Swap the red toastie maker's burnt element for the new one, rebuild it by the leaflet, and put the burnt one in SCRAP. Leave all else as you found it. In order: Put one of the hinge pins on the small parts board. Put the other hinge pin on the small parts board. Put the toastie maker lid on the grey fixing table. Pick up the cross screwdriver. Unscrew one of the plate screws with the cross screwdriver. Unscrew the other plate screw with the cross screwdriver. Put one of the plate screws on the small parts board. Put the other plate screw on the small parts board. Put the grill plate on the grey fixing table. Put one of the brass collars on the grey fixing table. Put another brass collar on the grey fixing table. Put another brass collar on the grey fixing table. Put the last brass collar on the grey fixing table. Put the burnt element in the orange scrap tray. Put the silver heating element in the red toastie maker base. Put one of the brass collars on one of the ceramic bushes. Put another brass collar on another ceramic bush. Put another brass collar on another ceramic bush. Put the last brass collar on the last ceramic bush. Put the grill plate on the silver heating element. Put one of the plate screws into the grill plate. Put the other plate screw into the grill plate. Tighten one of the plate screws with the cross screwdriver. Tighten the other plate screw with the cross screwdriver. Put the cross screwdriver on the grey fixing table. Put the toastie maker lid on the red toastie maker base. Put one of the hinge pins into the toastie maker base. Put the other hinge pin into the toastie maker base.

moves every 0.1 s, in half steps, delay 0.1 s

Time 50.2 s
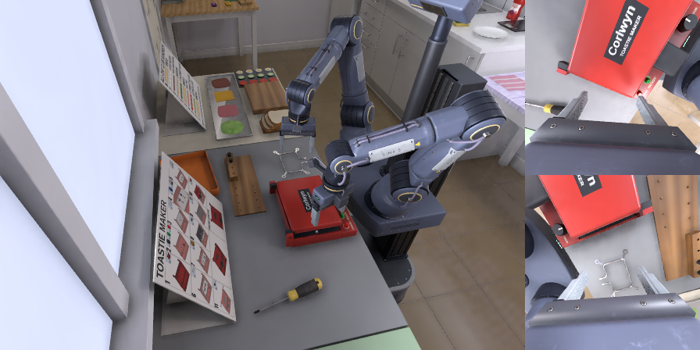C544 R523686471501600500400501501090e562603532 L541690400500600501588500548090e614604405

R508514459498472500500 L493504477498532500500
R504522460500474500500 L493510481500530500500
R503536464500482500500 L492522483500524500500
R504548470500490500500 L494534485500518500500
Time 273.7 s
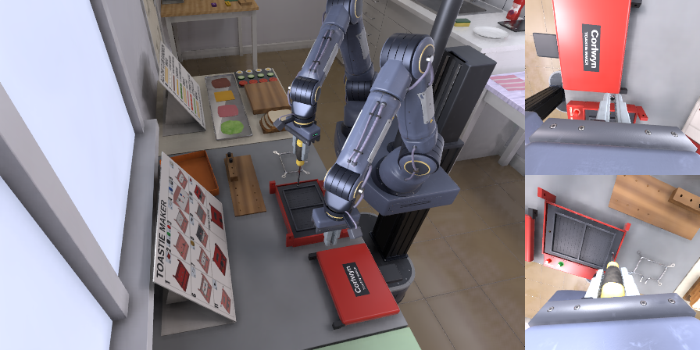C544 R524672451501600500434501576030e554578514 L540690378501600500402501479008e574577424

R501506504498462500500
R504506503500462502500
R504508503500462502500
R502506502500462500500
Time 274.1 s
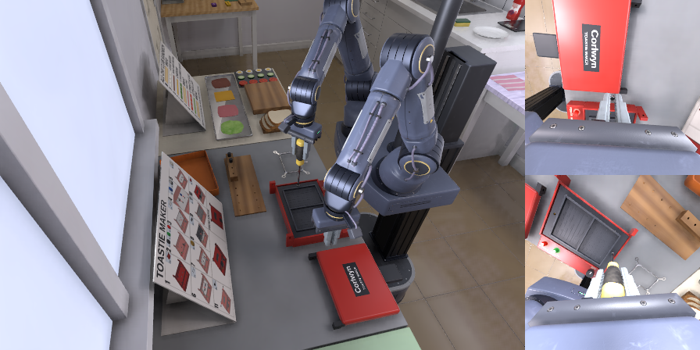C544 R524672451501600499417501556030e553579515 L540690378501600500402501479008e574577424

R502506502500462500500
R502506502500462500500
R502508502500462500500
R502506502500462500500
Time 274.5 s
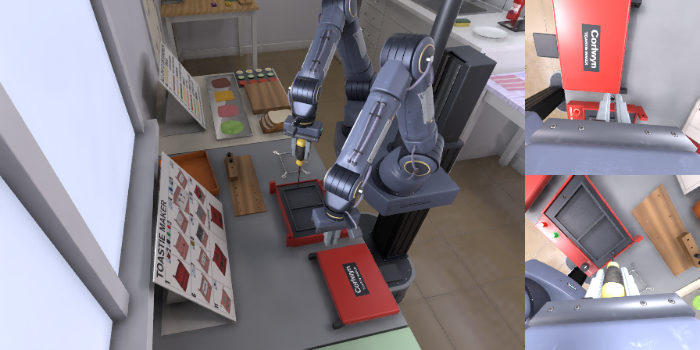C544 R524672451501600499405501532030e551579516 L540690378501600500402501479008e574577424

R499506504498462500500
R499506504498462500500
R500506502500462500500
R504506503500462502500
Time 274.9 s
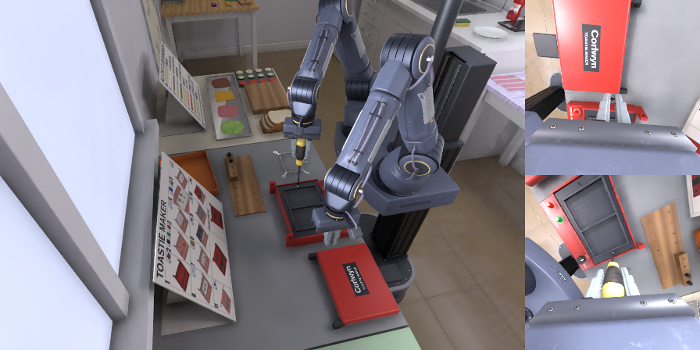C544 R524672451502600499400502506030e548580517 L540690378501600500402501479008e574577424

R504506503500462502500
R499506504498462500500
R502506502500462500500
R500506502500462500500
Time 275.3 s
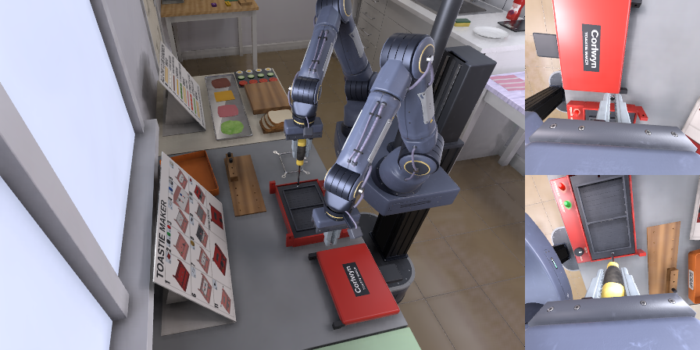C544 R524672451502600499402502480030e547581519 L540690378501600500402501479008e574577424

R504506503500462502500
R499506504498462500500
R499506504498462500500
R500508502500462500500
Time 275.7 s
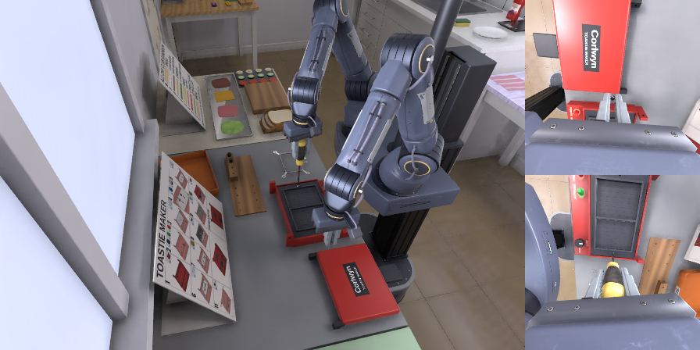C544 R524672451502600499411501455030e545582520 L540690378501600500402501479008e574577424

R504506503500460502500
R504506503500462502500
R502506502500462500500
R502508502500462500500
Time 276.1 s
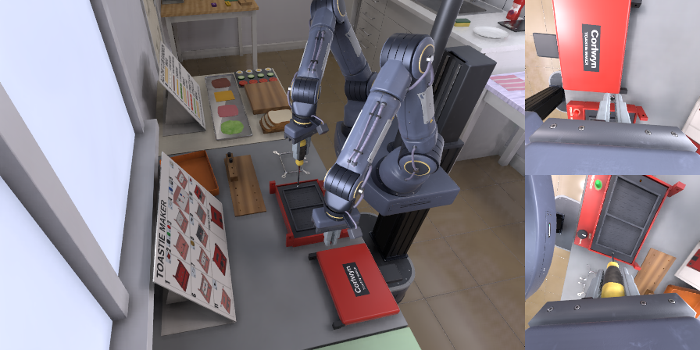C544 R524672451501600500425500434030e543583520 L540690378501600500402501479008e574577424

R502506502500462500500
R501506504498462500500
R502508502500462500500
R502508502500462500500
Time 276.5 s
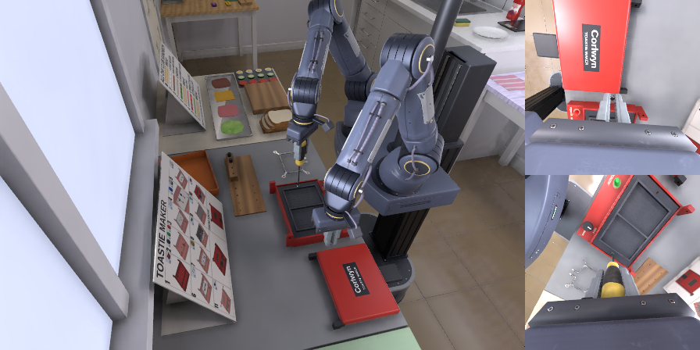C544 R524672452501600500445500416030e541584522 L540690378501600500402501479008e574577424

R502506502500462500500
R501506504498462500500
R501506504498462500500
R502506502500462500500
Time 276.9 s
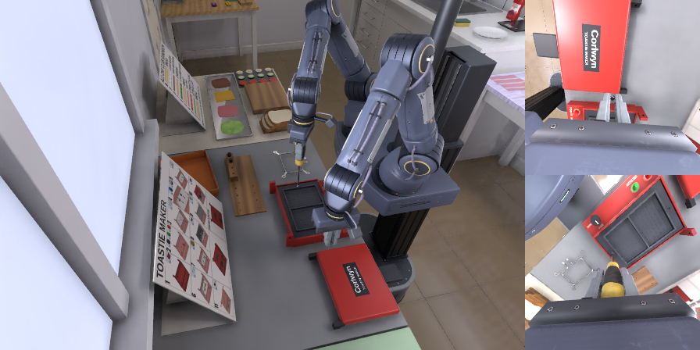C544 R523672452501600500469500405030e540585523 L540690378501600500402501479008e574577424

R502506502500462500500
R502508502500462500500
R502506502500462500500
R502506502500460500500
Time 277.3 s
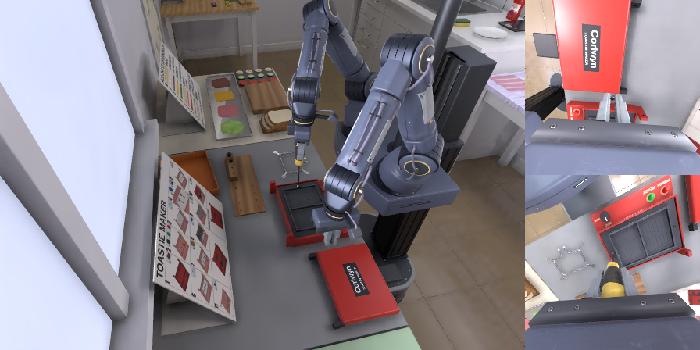C544 R523672451501600500495500400030e538586523 L540690378501600500402501479008e574577424

R502508502500462500500
R501508504498462500500
R501506504498462500500
R502506502500462500500
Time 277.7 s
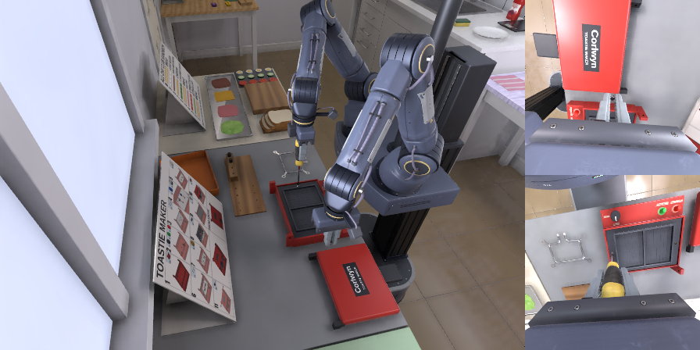C544 R523672452501600500522499402030e536587524 L540690378501600500402501479008e574577424

R502506502500462500500
R502506502500462500500
R502506502500462500500
R502508502500462500500
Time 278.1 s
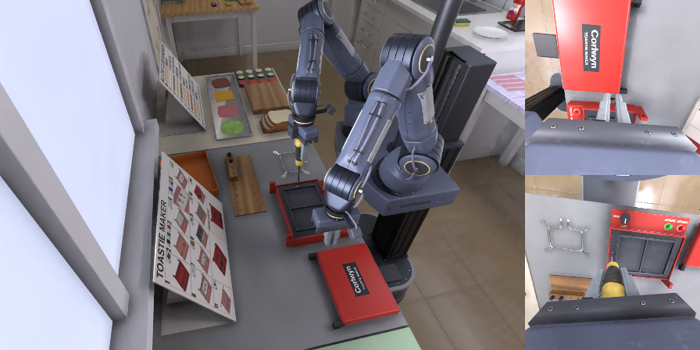C544 R523672451501600500546500411030e534589525 L540690378501600500402501479008e574577424

R502506502500462500500
R502506502500462500500
R502506502500462500500
R502506502500462500500
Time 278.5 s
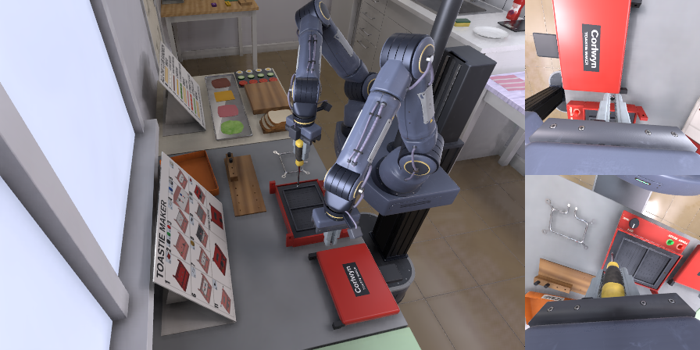C544 R523672451500600500568500427030e532590525 L540690378501600500402501479008e574577424

R501506506498462500500
R499506506498462498500
R500502502500472498500
R502496500502490500500
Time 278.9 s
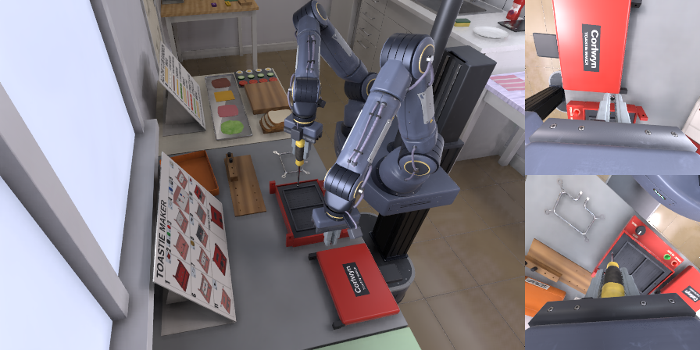C544 R523672452501600499584499446030e531592527 L540690378501600500402501479008e574577424

R502496500502504500500
R502496502500510500500
R502496502500508500500
hold
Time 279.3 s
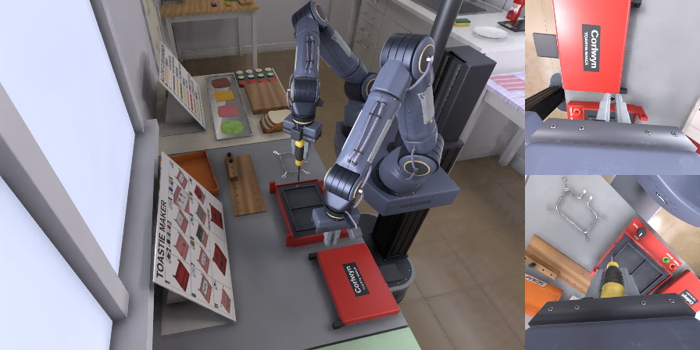C544 R523672451501600500583499445030e531591526 L540690378501600500402501479008e574577424

R502494502
R502494502
R502494502
R502496500
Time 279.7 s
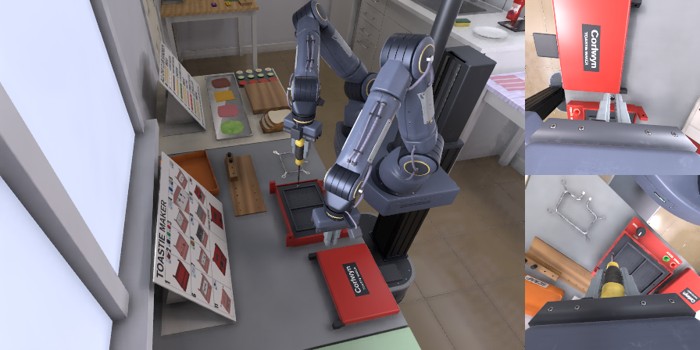C544 R523671452501600500583499444030e531591527 L540690378501600500402501479008e574577424

hold
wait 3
R502498502
hold
R504498499502500502500
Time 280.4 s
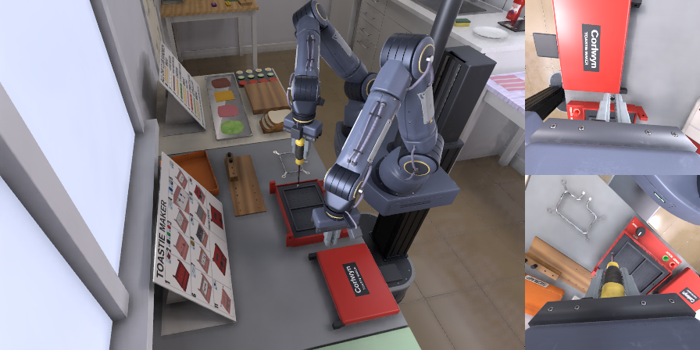C544 R523671451501600500583499444030e531591527 L540690378501600500402501479008e574577424

R504498499502520502500
R502498500500556500500
R502498500500586500500
R502498502500596500500
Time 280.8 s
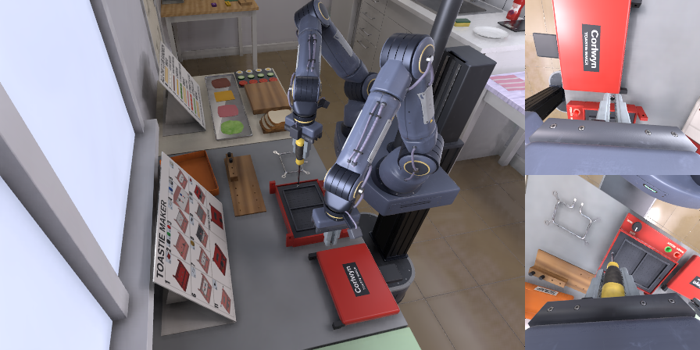C544 R523671451501600501559500419030e534589525 L540690378501600500402501479008e574577424

R504498503500594502500
R500498502500596500500
R502498502500596500500
R502498502500596500500
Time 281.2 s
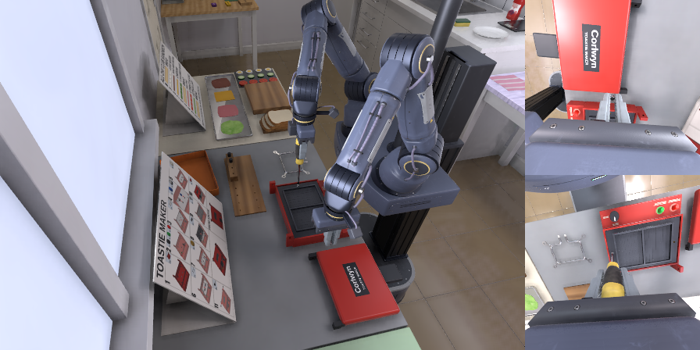C544 R523671451501600500496500400030e538586523 L540690378501600500402501479008e574577424

R502498502500596500500
R502498502500596500500
R502498502500596500500
R502500502500596500500
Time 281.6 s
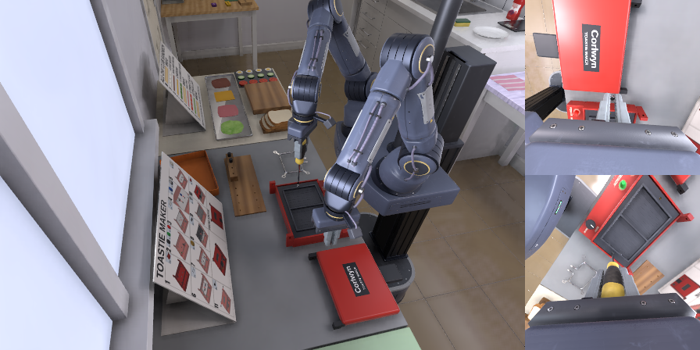C544 R524671451501600500434500425030e543583521 L540690378501600500402501479008e574577424

R502498502500596500500
R502498502500594500500
R502498502500594500500
R502498502500596500500
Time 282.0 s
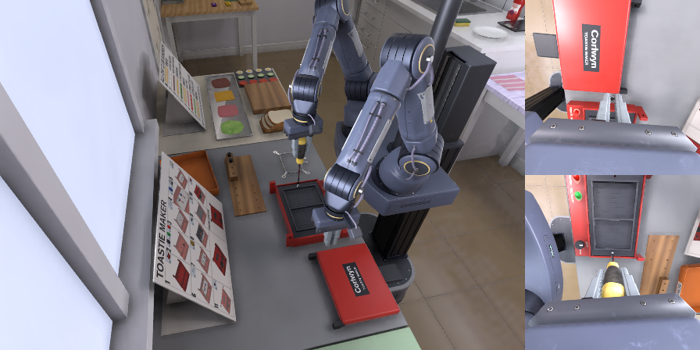C544 R524671451501600499401500484030e548580519 L540690378501600500402501479008e574577424

R502498502500596500500
R502498502500598500500
R502498502500596500500
R502498502500594500500
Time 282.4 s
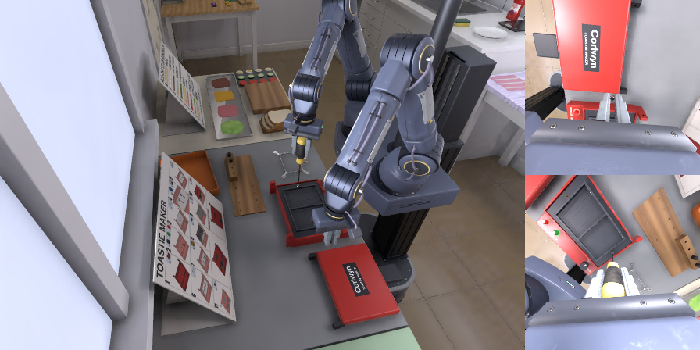C544 R524671451500600499413501550030e553578517 L540690378501600500402501479008e574577424

R502498500500596500500
R502500500500596500500
R500500500500596500500
R502498502500596500500
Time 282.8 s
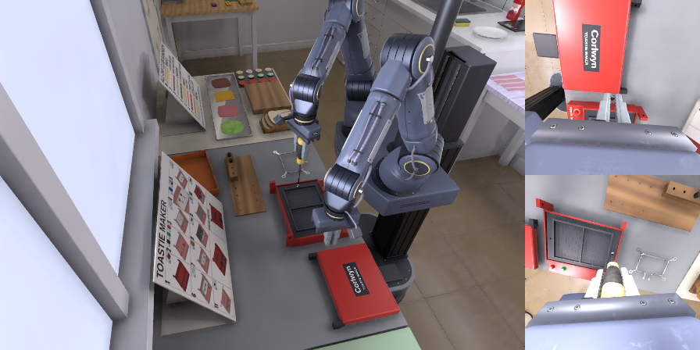C544 R524671451500600499464500593030e557577513 L540690378501600500402501479008e574577424

R502498502500596500500
R502498502500596500500
R502498502500596500500
R502498502500598500500
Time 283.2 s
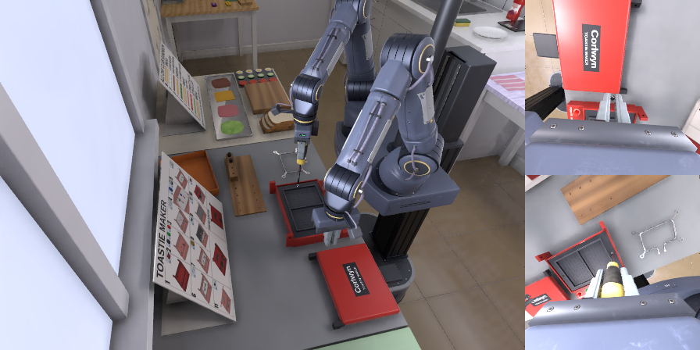C544 R524671451500600500531500595030e562576510 L540690378501600500402501479008e574577424

R502498502500576500500
R500498502500540500500
hold
hold
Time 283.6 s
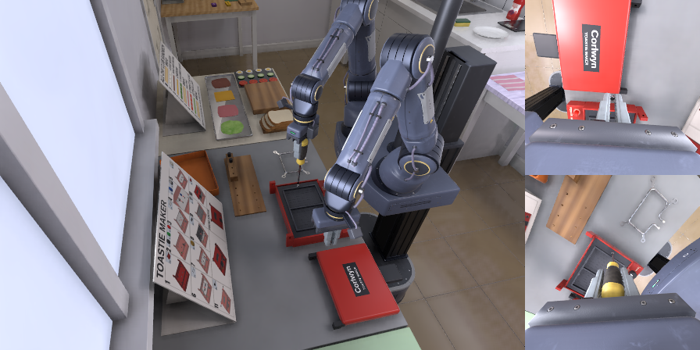C544 R523671451500600500562500579030e564576508 L540690378501600500402501479008e574577424

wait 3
R502502500
hold
R502504502
R502504502
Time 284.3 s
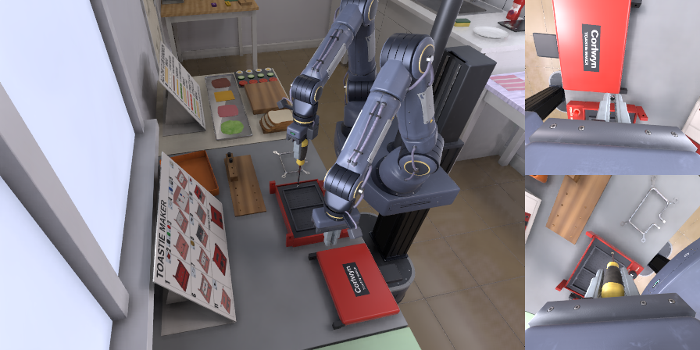C544 R523671450500600500561500579030e564576507 L540690378501600500402501479008e574577424

R502504502
R502504500
R502504502
R502506502
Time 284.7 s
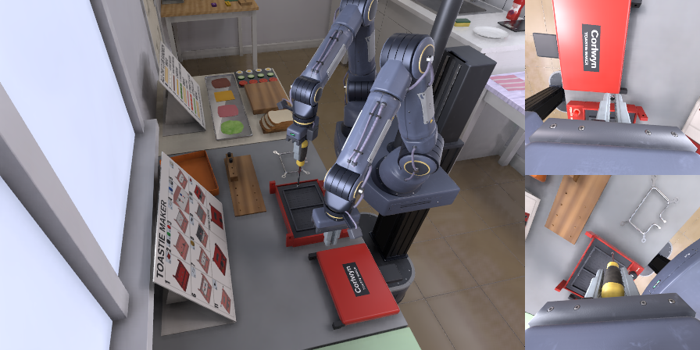C544 R524672451500600500561500579030e564576507 L540690378501600500402501479008e574577424

R502504502
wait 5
R502506502
R502506500500488500500
R502506500500464500500
R502506500500446500500
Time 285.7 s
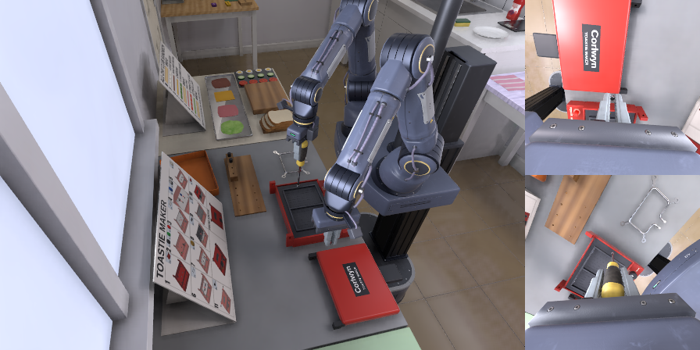C544 R524672450500600501557500582030e563577507 L540690378501600500402501479008e574577424

R501506504498440500500
R501506504498438500500
R501506504498438500500
R502506502500436500500
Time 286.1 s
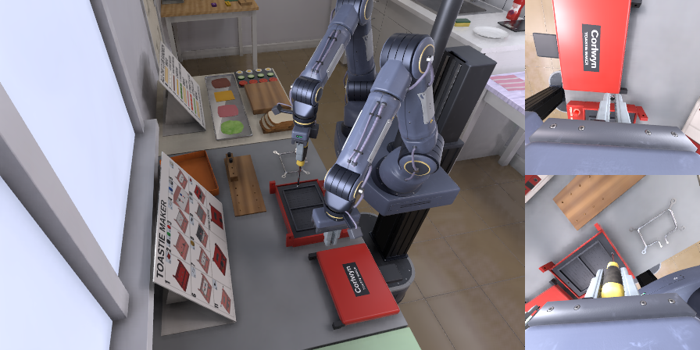C544 R524672451500600500518500598030e560577510 L540690378501600500402501479008e574577424

R502506502500438500500
R502506502500438500500
R502506502500438500500
R502506502500438500500
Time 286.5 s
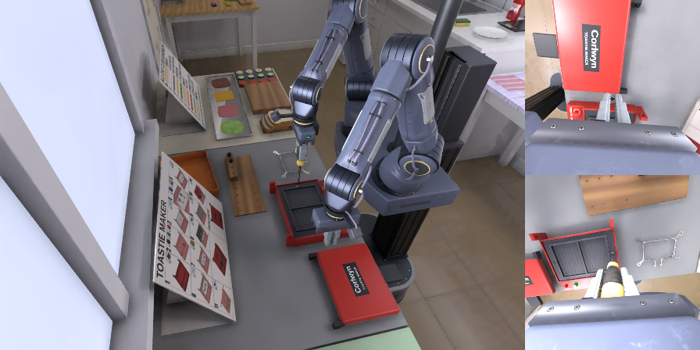C544 R524672450500600500475500597030e557578512 L540690378501600500402501479008e574577424

R501506504498438500500
R501506504498436500500
R502506502500438500500
R502506502500438500500
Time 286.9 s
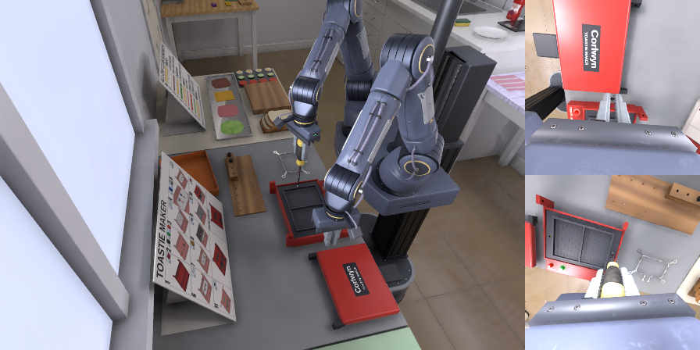C544 R524672451500600499436501577030e554578515 L540690378501600500402501479008e574577424

R502506502500438500500
R502506502500438500500
R502506502500438500500
R502506502500438500500
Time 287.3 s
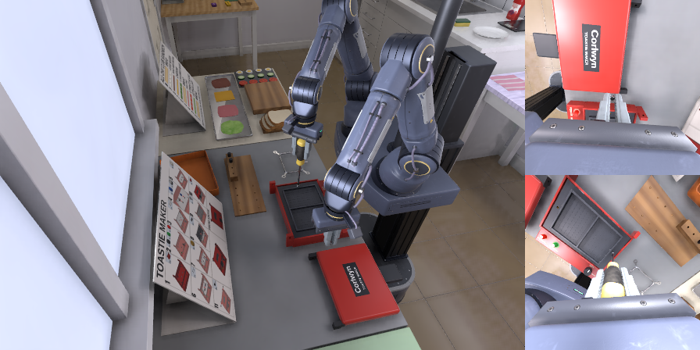C544 R524672451500600500410501543030e550579516 L540690378501600500402501479008e574577424

R502506502500438500500
R504506503500438502500
R501506506498438500500
R501506506498438500500
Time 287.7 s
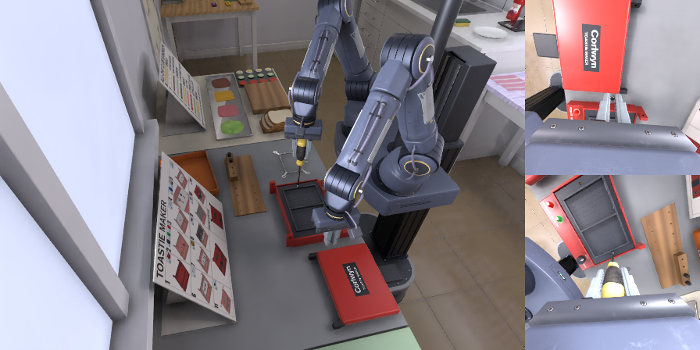C544 R524672451500600500400500502030e548581518 L540690378501600500402501479008e574577424

R502506502500438500500
R503506505500438502500
R502506502500438500500
R502506502500438500500
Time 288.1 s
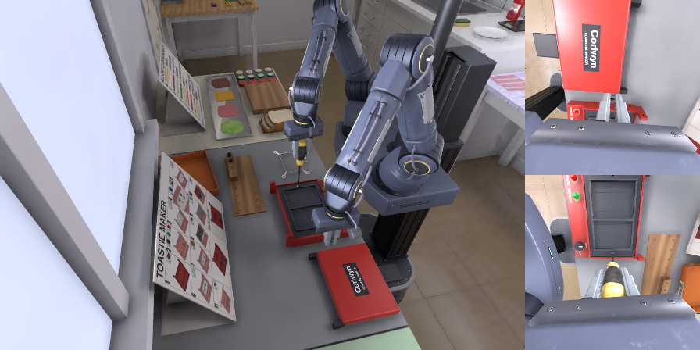C544 R524672451500600499409500459030e545582520 L540690378501600500402501479008e574577424

R499506504500438500500
R502506502500438500500
R502506502500438500500
R502506502500438500500
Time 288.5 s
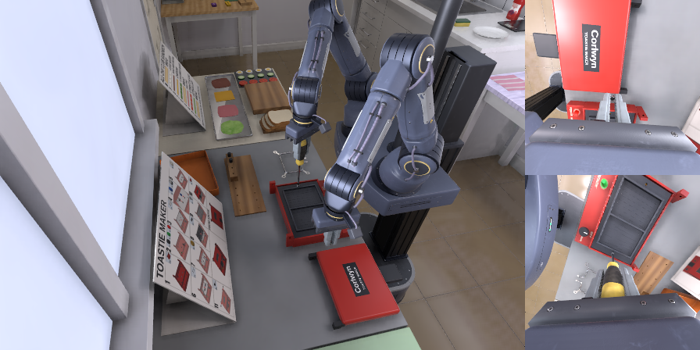C544 R524672451500600500434500425030e542584521 L540690378501600500402501479008e574577424

R502506502500436500500
R502506502500438500500
R501506504500438500500
R501506504500438500500
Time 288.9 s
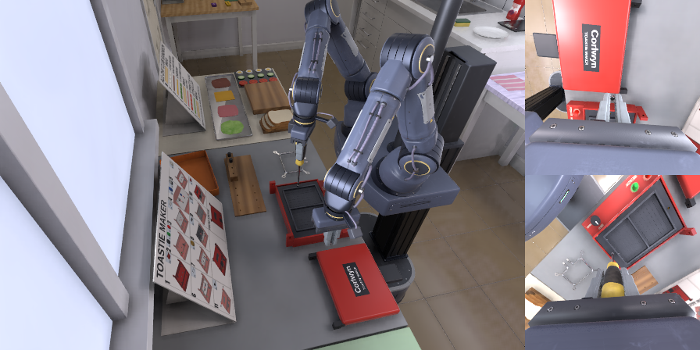C544 R524672451500600500472500404030e539586523 L540690378501600500402501479008e574577424

R501506504500438500500
R501506504500438500500
R499508504500438498500
R499506504500438498500
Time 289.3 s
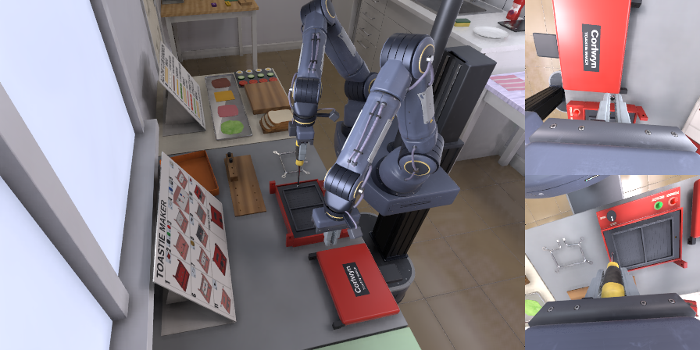C544 R524672451500600500516500401030e536588524 L540690378501600500402501479008e574577424

R501506504500438500500
R501506504500438500500
R502506500502440500500
R502506502502438500500
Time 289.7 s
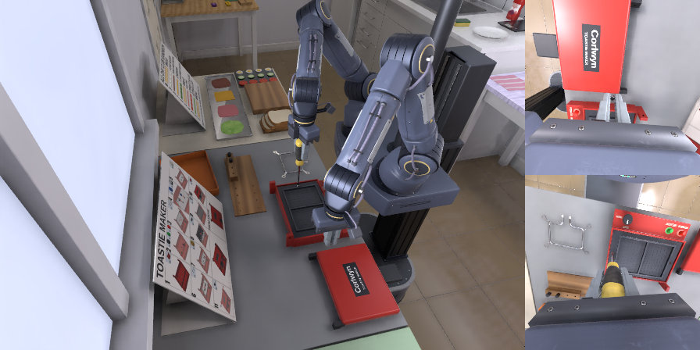C544 R523672451500600500556500417030e533590525 L540690378501600500402501479008e574577424

R501506504500438500500
R501502504500452500500
R501496504500480500500
R501496504500500500500
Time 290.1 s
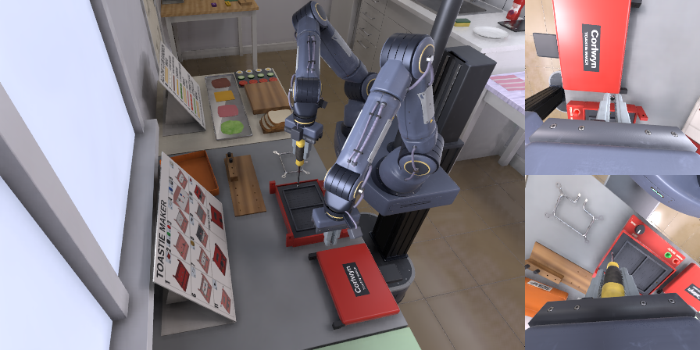C544 R524672451500600500582500442030e531592526 L540690378501600500402501479008e574577424

R502496502500508500500
R502496502500508500500
R502494502
hold
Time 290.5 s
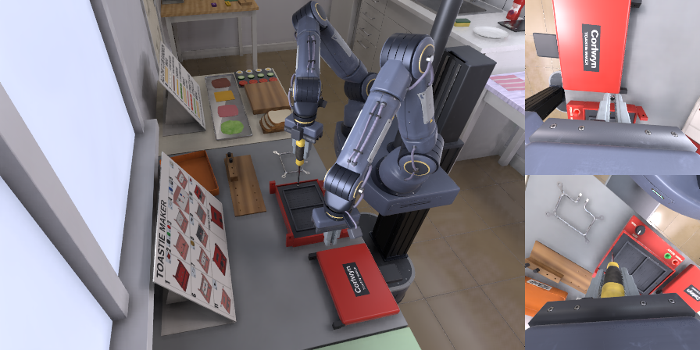C544 R523671452500600500579500438030e531591527 L540690378501600500402501479008e574577424

R502494502
hold
hold
hold
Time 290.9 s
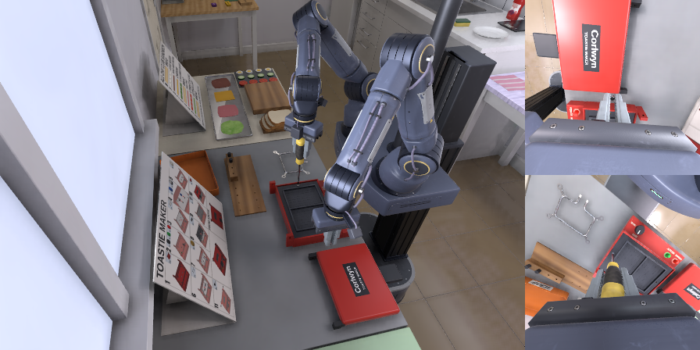C544 R523671452500600500579500438030e531591527 L540690378501600500402501479008e574577424

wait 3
R502498500502500500500
R502498500502520500500
R502500502500556500500
R502500500500586500500
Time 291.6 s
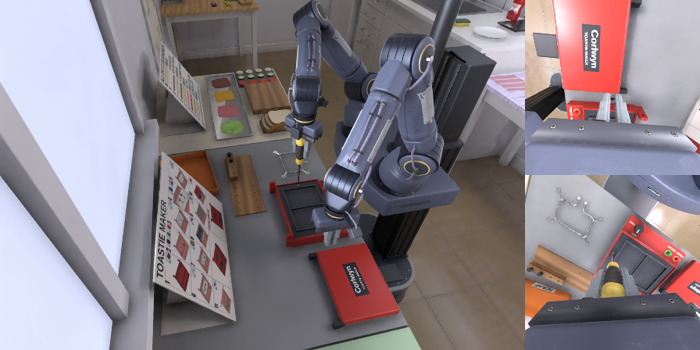C544 R523671452500600501567500426030e532590526 L540690378501600500402501479008e574577424

R502498500500594500500
R500498502500596500500
R500498502500594500500
R502498502500596500500
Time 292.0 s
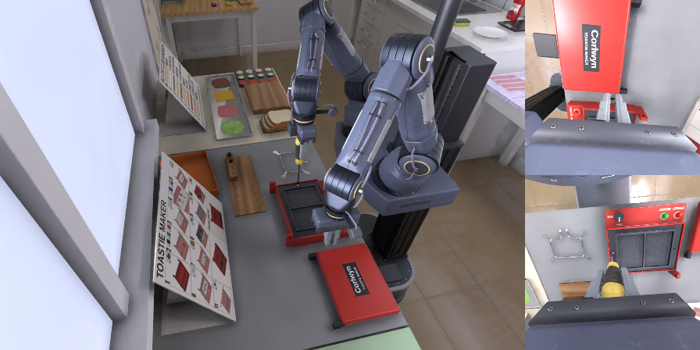C544 R523671452501600501506500400030e537587524 L540690378501600500402501479008e574577424

R502498502500596500500
R502498502500596500500
R502498502500594500500
R502498502500594500500
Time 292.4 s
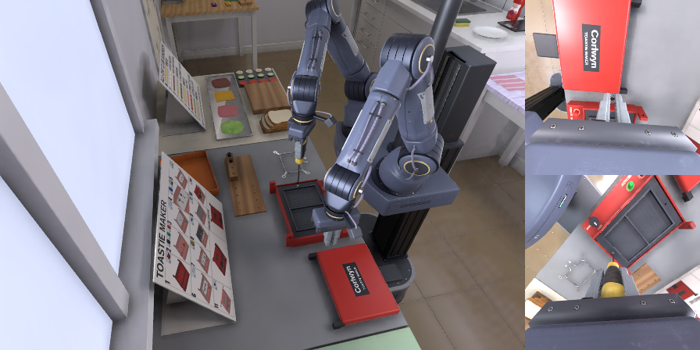C544 R524671452501600500441501419030e542583522 L540690378501600500402501479008e574577424

R502498502500594500500
R502498500500598500500
R502498500500598500500
R502498500502596500500
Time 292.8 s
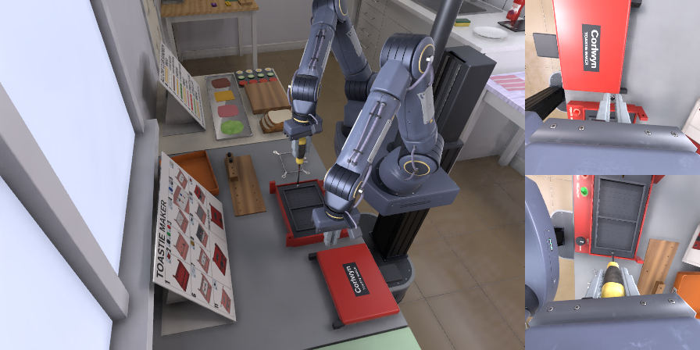C544 R524671452501600499403501474030e546581520 L540690378501600500402501479008e574577424

R502498502500594500500
R502498500500598500500
R502498502500596500500
R502498502500596500500
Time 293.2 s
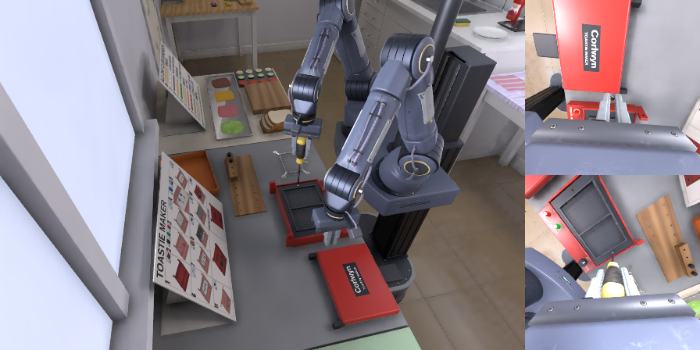C544 R524671451500600499409501541030e551579517 L540690378501600500402501479008e574577424

R502498502500596500500
R502498502500596500500
R502498502500596500500
R502498502500596500500
